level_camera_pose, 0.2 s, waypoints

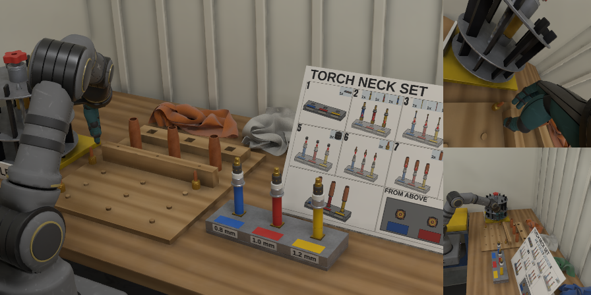R -317 700 1494, 2 100 0, -26 1 97, 28, tips 12 19 105, 18 60 105, 4 60 106. Base. Camera 792, -2 45 89, 100 5 0
R421675624502600500474501597028t500500500i500500500m500500500 B500500500

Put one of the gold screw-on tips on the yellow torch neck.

R416677628500600500467500594028i500501500
